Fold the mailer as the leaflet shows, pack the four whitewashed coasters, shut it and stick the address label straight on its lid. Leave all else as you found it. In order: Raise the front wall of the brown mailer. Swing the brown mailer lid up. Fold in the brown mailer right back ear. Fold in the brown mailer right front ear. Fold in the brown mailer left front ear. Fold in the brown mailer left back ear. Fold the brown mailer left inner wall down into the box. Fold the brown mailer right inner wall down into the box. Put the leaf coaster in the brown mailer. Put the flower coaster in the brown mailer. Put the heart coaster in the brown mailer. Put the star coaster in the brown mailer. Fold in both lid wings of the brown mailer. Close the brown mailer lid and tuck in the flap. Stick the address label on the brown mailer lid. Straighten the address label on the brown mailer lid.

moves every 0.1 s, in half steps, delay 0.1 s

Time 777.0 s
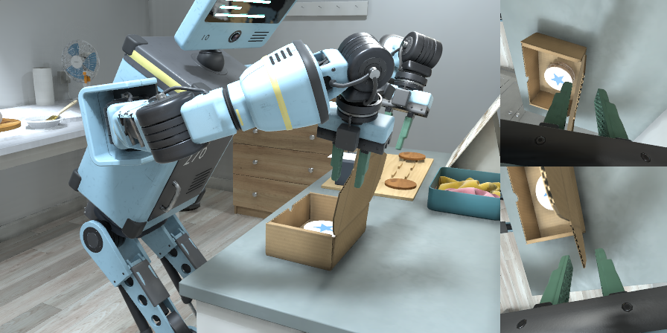C515 R540563456500594533587516453030e468537444 L576563519471594482584516449030e564533597

R495518509500506500492 L490520494499502497495
R489536517500508500484 L481540488
R491536518500506500500 L481540488500500500495
R498526512 L488528493
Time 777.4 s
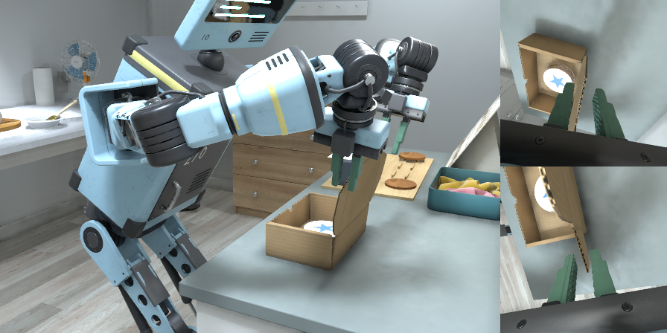C515 R539568459502594533585516450014e465541442 L574568518472594482584515448020e565537598

R500514506 L494516498500500500495
L498506499
hold
hold
R500500500500500500495 L500500500500500500495
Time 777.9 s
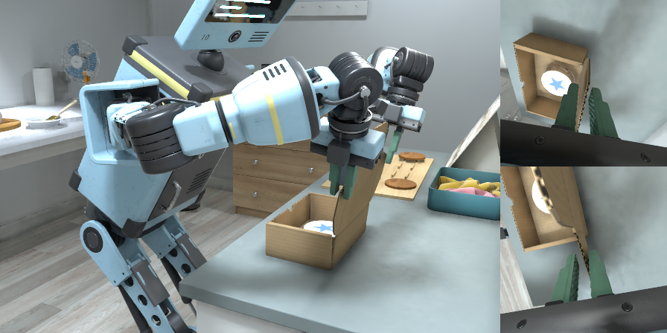C515 R539570460502594533585516449014e464542442 L572571517472594482584515448015e565538598

hold
R500500500500500500497 L500500500500500500497
hold
R500500500500500500497 L500498500500500500497
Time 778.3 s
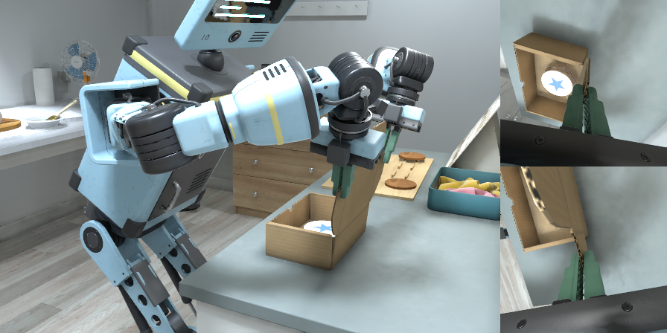C515 R539570460502594533585516449004e464542442 L572571517472594482584515448004e565538598

hold
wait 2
L500500500
R500500500500500500504 L500500500500498500504
R500500500500506500500 L499500502500492500500
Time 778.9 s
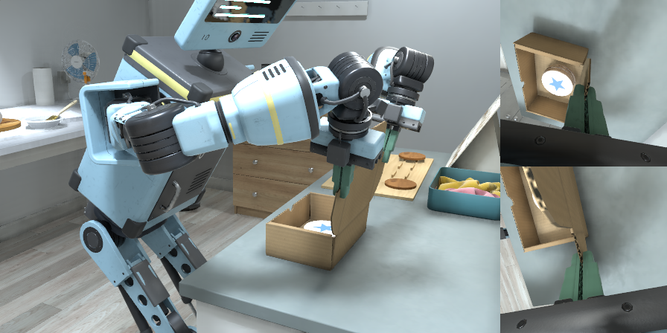C515 R539570460502594533585516449002e464542442 L572571517472594482584515448002e565538598

R499500502499514502500 L497500503501484498500
R497500503497524501500 L495498502503476499500
R495500502497530501500 L493498502503470499500
R494500504497534501500 L491500501503466499500
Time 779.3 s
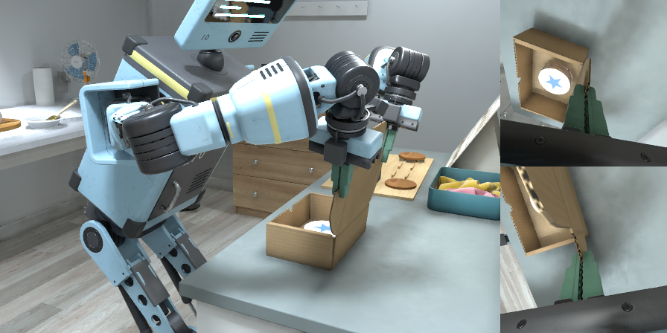C515 R538570460505595531577516439002e461542441 L572571517475595481591515461002e566537601

R494500504497536501500e475492492 L491500501503464499500
R495500507497536501500 L491500501503462499500
R495502507497536501500 L492502499503462497500
R496502509497538501500 L490502498503464499500
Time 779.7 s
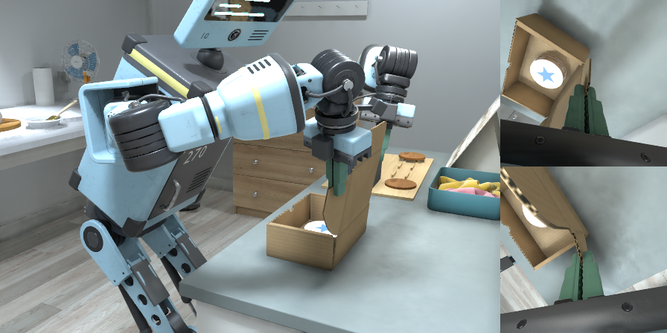C515 R537570462511596525558514420002e457540440 L570570518483596478598514488002e567535605

R497502507499538502500 L490502498503464499500
R497502507499536502500 L490502498503462499500
R497502507497536501500 L491502496503462499500
R499502508497538501500 L491502496503464499500
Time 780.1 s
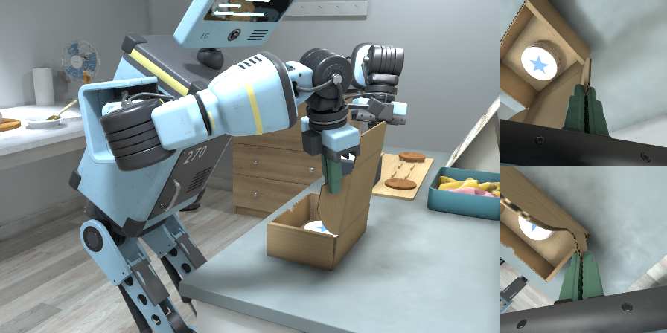C515 R536570463516597519534512407002e455540439 L567570518492597477598512515002e567533606

R499500508499538504500 L491500495503464499500
R499500508499538504500 L491502495504464500500
R499500508497538501500e497486501 L491502495503464499500e496496494
R501500509497538501500 L491502495503462497500e493488495
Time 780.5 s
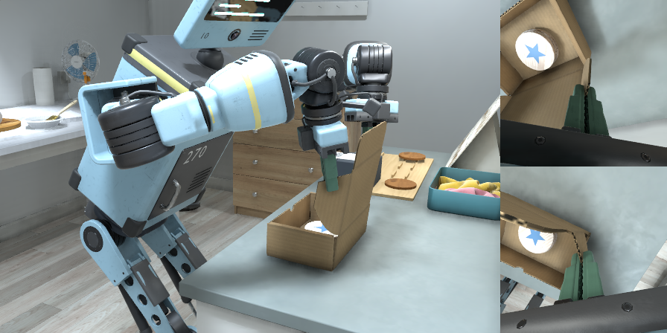C515 R536569465518598511507510401002e454538439 L566570517499598479590510541002e566531604

R501500509497536501500 L491502495503462497500
R503500508497536501500 L494502493503464499500
R504500506497538501500 L495502492503464499500
R504502506497538501500 L497502492503462499500
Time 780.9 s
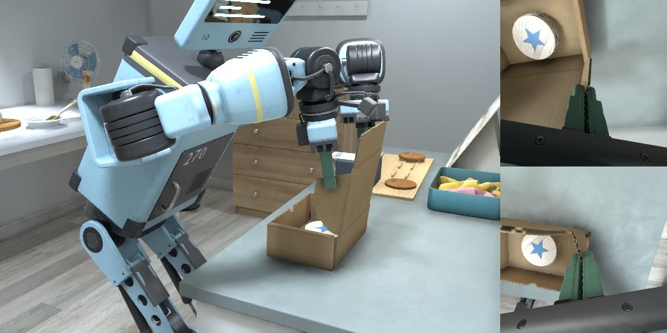C515 R536569467519598502480506402002e456536440 L564570516507598483576506565002e564527601

R504502506497536501500 L497502492503462499500
R503502508497536501500 L497502492503464499500
R503502508499534502500 L497502492503466499500
R504502506499532502500 L498502493503470499500
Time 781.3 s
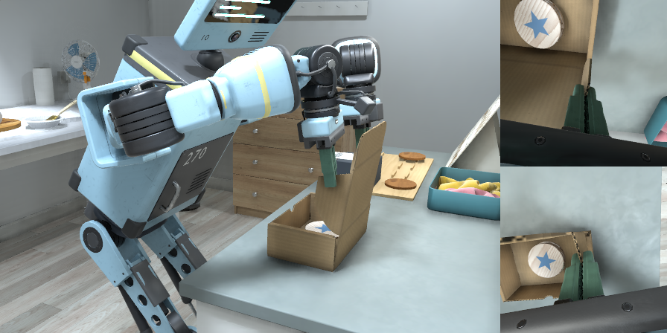C515 R537569469517598494454503411002e460534442 L562570514513598488556503583002e561525596

R502502505499528502500e509488505 L500502496503472499500
R501500503500524500500 L500502496503476499500
R501500503500520500500 L501502498501480498500
R500500500500514500500 L503502499500486500500
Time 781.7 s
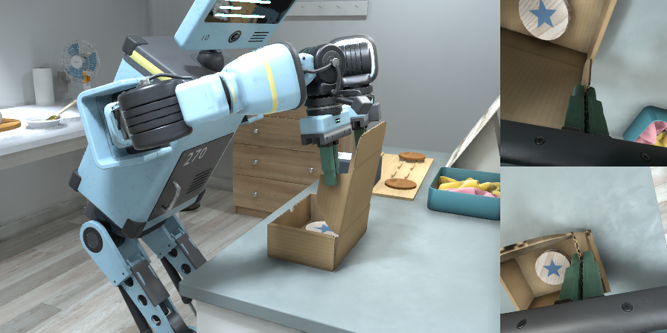C515 R538569470514598490438500421002e462532443 L562570513516599493540500592002e559524593

L504502501
hold
hold
R501502498500502496500 L503504503497498497500
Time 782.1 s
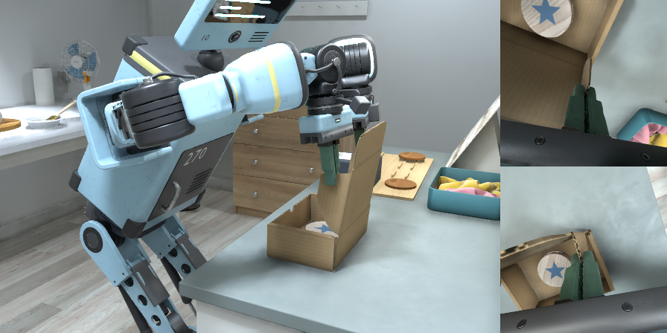C515 R538569470514598489436500423002e463532443 L562570513516598494536500593002e558524592

R503504499498502493500 L505504504496498494500
R504504501496500488500 L507506505493498491500
R505506504493500484500 L508508507491498486500
R505510504490502481500 L508510507488500482500
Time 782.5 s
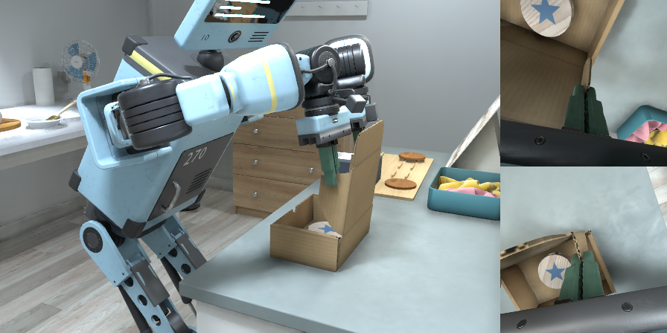C515 R539570471521596484436501423002e461533442 L562570513524596489536501593002e560523595

R507512505489502479500 L510512506486500480500
R507512503490500477500 L512512507486498480500
R508512501490500477500 L511514504486498480500
R508514501489500479500 L511514504486500480500
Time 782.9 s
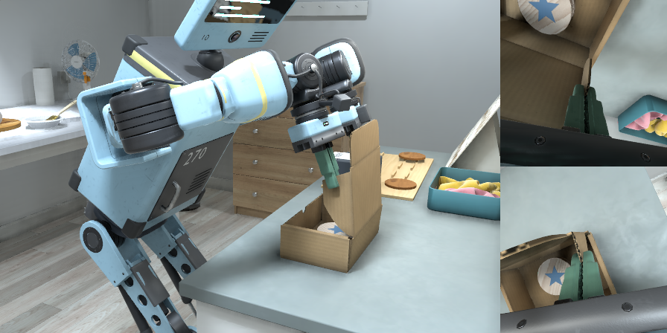C515 R540571472537589475436505423002e458535441 L563572514540590480537504593002e561521599

R507514503489500479500 L510516506486500480500
R509516504491500479500 L512516509486498482500e504494517
R509518504491500479500e493510497 L512518507486498482500
R508520501489502479500e493510495 L513520505486500482500
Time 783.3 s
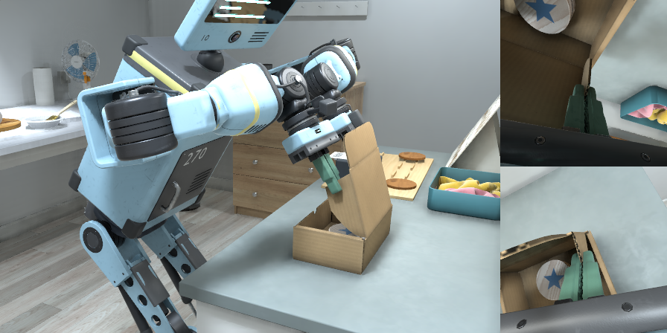C515 R542574473552579467438508422002e456537440 L565575516554579472538507592002e562520602

R510520502491500479500 L513520505488500482500
R513520501491500479500 L516520504488500482500
R510524502489500479500 L515522506486500480500
R511522500490500481500 L516522504486500482500
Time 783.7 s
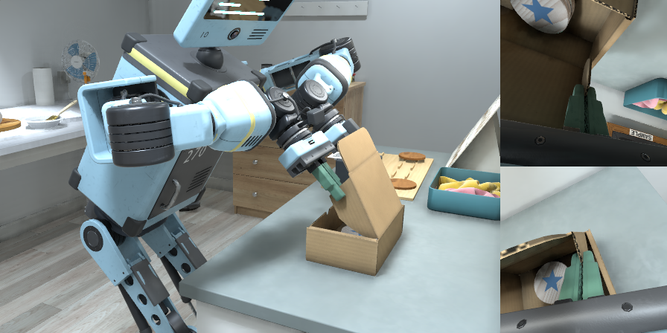C515 R544577474564566460439511421002e456541439 L568578516566566465539509591002e562520602

R513522499490500481500 L519524501488500482500
R516524498491500479500 L519526501488498482500
R515524499491500479500e508524501 L516528502488500482500
R515524499490500481500 L514528501488500482500
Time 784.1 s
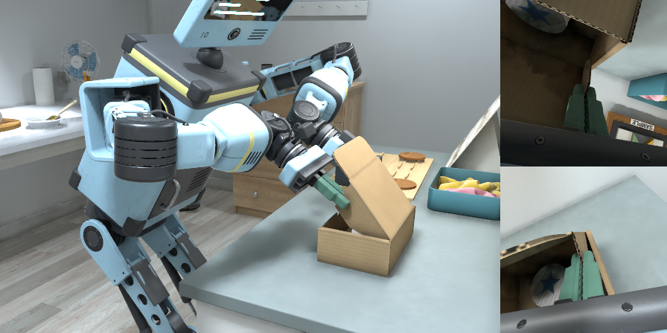C515 R547582475574550454441514420002e458547440 L571582516576550459541511591002e563524601

R515522499491500484500 L514526501489500485500
R514520497493500484500 L514524501490500487500
R512518496494500487500 L514522501491502490500
R510516497495500490500 L513520501494502493500
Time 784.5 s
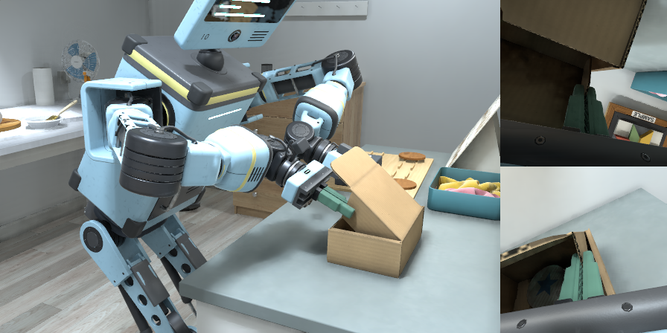C515 R550585475579536451443516419002e461552440 L573586516582536456542513590002e563529598

R510514497497500492500 L511518500496502494500e501512496
R507510498 L506514500496500499500e501504498
hold
hold
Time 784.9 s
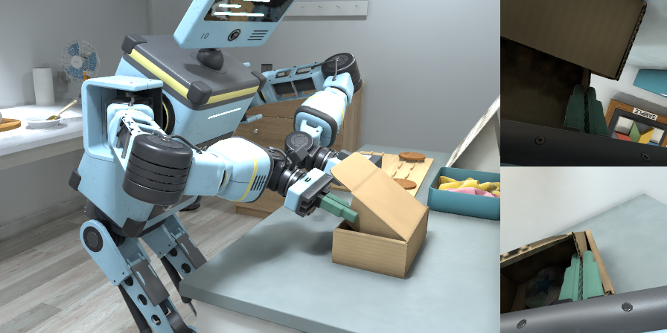C515 R551587474581531450444516419002e462554441 L575587516584531455543513589002e563531597

R499504497503498503514 L504508501500502504514
R500504496503498503522 L505506504500502504522
R498502493 L507504505
R498498495 L503498503
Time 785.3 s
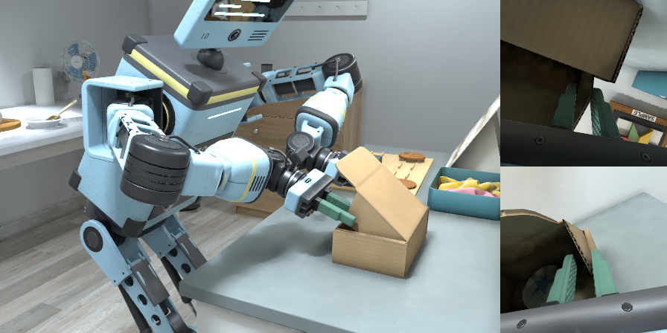C515 R551587474581532451444516419024e460554440 L576588517583532455543514589024e564531598

R497498497500500500500 L501498503
hold
hold
L500500500
hold
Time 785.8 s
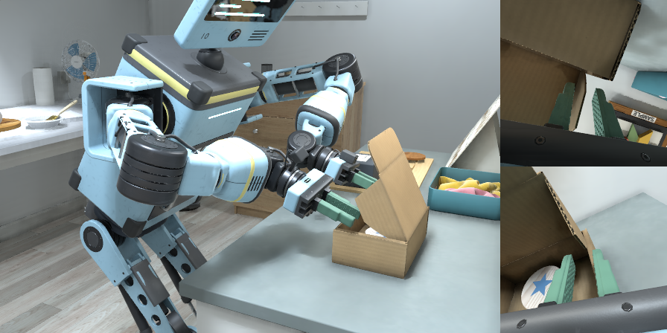C515 R550587473581532451444516419024e460554440 L576588517583533455543514589024e564531599

hold
R482490508 L484490513
R465482512502500501496 L470480527502502501500
R462486494507494503500 L478474534509512504500
R467494468514486508495 L495472535516524508500
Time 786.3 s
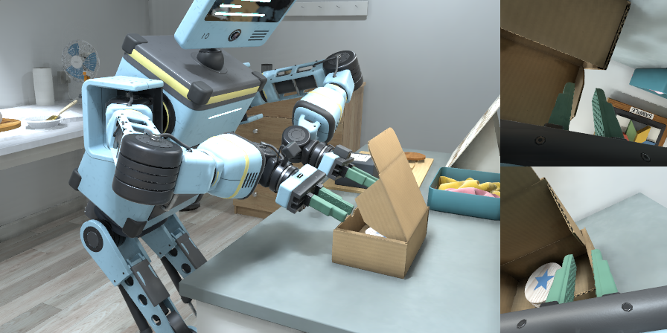C515 R544585474581534453445518418020e454553439 L572584522581535452546512588024e565527603

R471498459518484509500 L503472536518530509500
R475496460518484509496 L505474536516530508500
R492498465520482510500 L508478524514530508500
R510500468522480511500 L507480509512532507500
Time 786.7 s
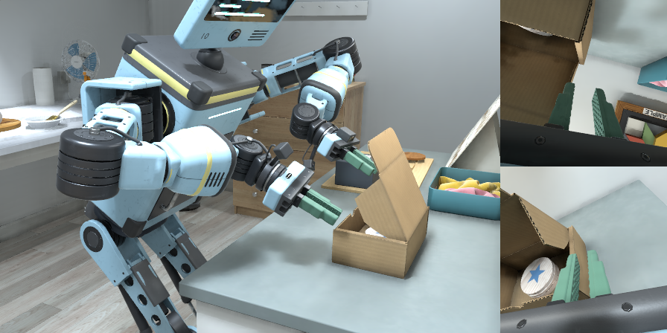C515 R540584465583546469454525415012e433550436 L573578529566546441565505576024e567519623

R520502471522480511500 L509482504509534505500
R522500472522482511496 L509482505507534505500e500508577
R519500473521482512500e489490500 L508480507506534502500e501520575
R519500473521480512500 L507478509504536501500e500518571
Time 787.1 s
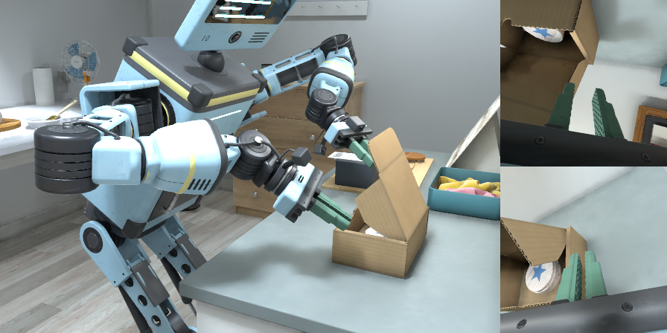C515 R544585459582557489464536414007e428548436 L574575530547552429582504557024e567520639

R520498471522480511500 L508474507501536498500e499514564
R521506474523482511497 L510482508499536497500e497514552
R521504474523482511500 L509484505497534497500e493508545
R523500475522480511500 L507480505495534496500e488490532
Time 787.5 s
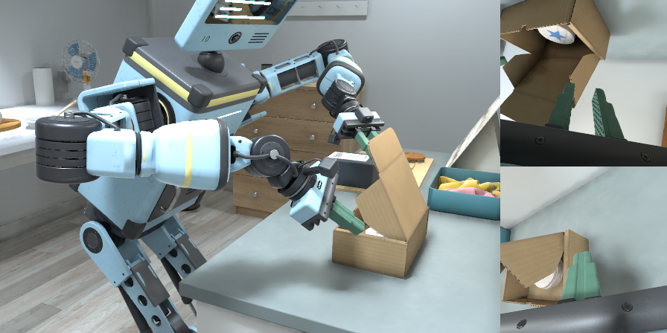C515 R549584452577563511473548417000e430544436 L576569532528551419594502534024e566522651

R532508484522480511500 L502482505493534495500
R545512494523480511500 L504478501491534495500
R549516500523480513500 L506484496490534492500
R548514499523480511500 L511482489487532490500e471428459
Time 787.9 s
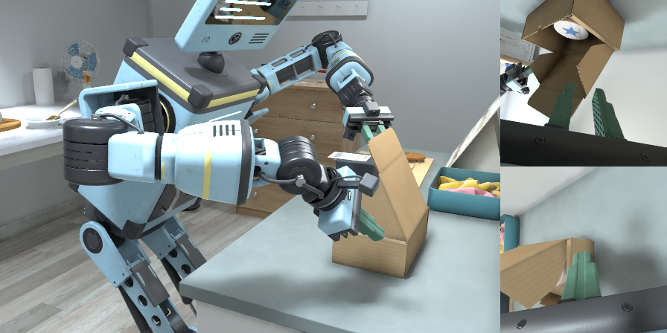C515 R558587450568566533480560422000e444547436 L577566532508545411600499508024e561511651

R548512499523480511500 L509484488487530490500e485460462
R549510502522480511500 L507486488487530490500e501494475
R548510504520480510500 L506488490485528490500e512516485
R545510505520482510500 L506488490485526490500e518526492
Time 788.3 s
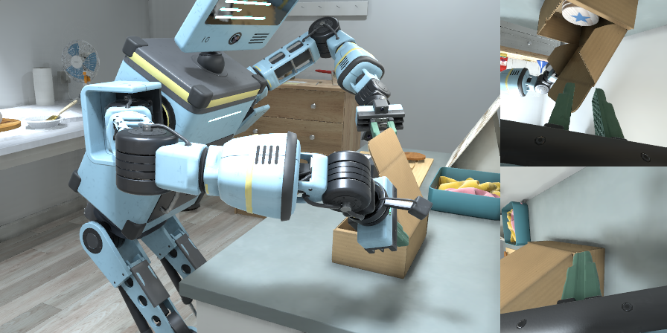C515 R568589450556563554486571431000e463551441 L579562530491535407599491487024e560507645

R541514520516486508500 L507486488483526489500e524536494
R535520542513492505500 L507488488481526488500e526546495
R533524554509494504500 L507488488479524488500e523546492
R530522555507494505500e541526527 L507486488479524488500e521540485
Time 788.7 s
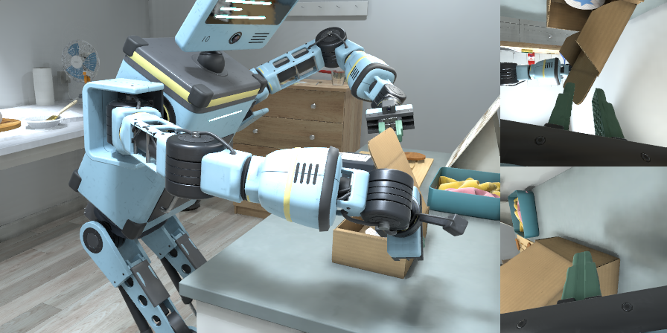C515 R577593458548559565488577438000e478555449 L580560527475524406593479470024e565516643

R529520557509492505500e542524531 L507484488477524487500
R529522557509492504500e541520533 L509486488477522487500
R521516540506496502500 L508490486477522487500
R509502516 L505488483474520485500
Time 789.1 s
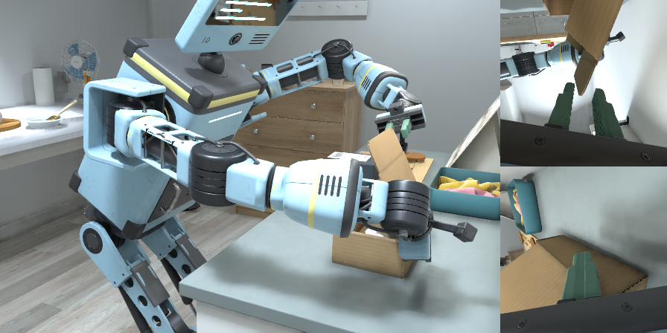C515 R583597469542557571489581442000e486560455 L582556524460511409584464459024e569524638

L498496478475520486500
L495496470475520486500
L496500477482512491500
L497502490491504496500
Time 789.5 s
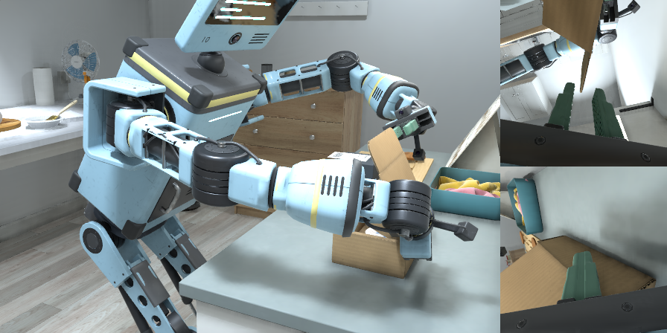C515 R583597469542557571489581442000e486560455 L582556519449501414574449456024e571532629

R500500500
hold
L500500500502500501494
L492498482
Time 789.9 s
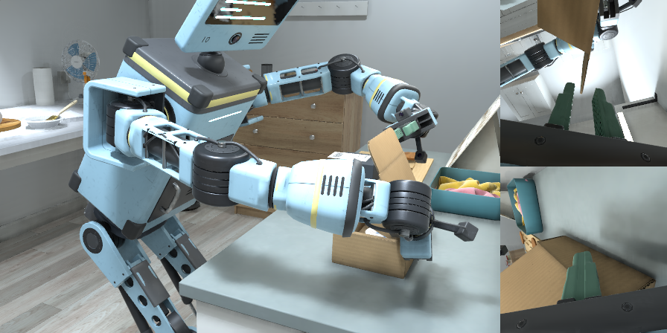C515 R583597469542557570489580442000e486560455 L581556519449500414574448456019e571532629

L477498459500500500494
L472500450
L477502459
L488502476
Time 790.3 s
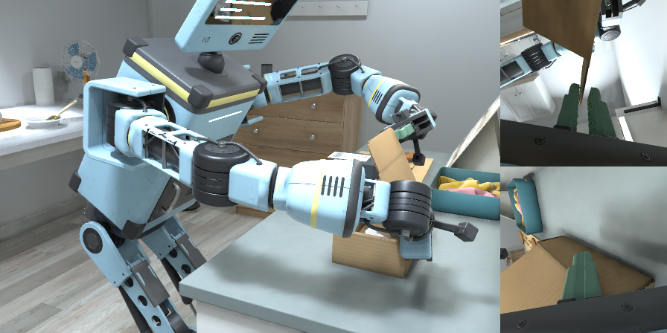C515 R583597469542557570489581442000e486560455 L576555510449500414573448456013e571533622

L497500492
hold
L500500500
L500500500502500501496
hold
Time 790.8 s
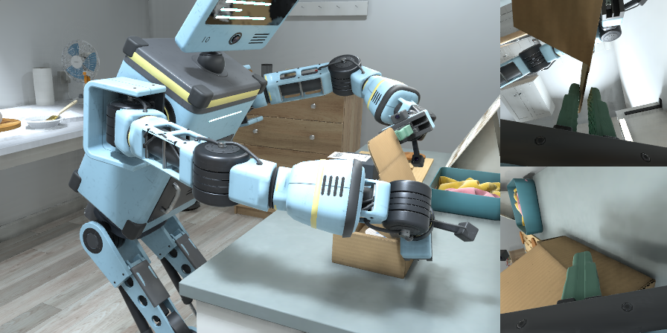C515 R583597469542557570489580442000e486560455 L576556509449500414574448456012e571533622

L500500500501500498497
hold
hold
hold
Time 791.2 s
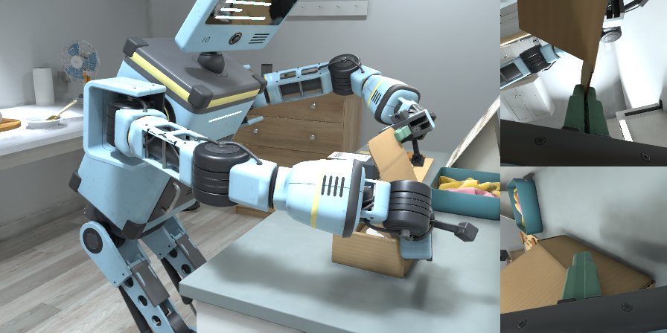C515 R583597469542557570489580442000e486560455 L576556509449501414573448456002e571532622

L492504505495500492497
L484508509489500483500
L480514512485500477500
L480516514483500472504
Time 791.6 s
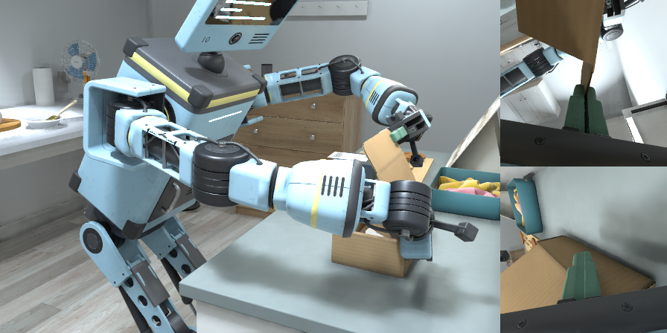C515 R583597469542557570489581442000e486560455 L573557511449500414567438460002e571534625

L478516513482500469500
L480518514482500469500
L480522514480502469500
L482520514482502469500
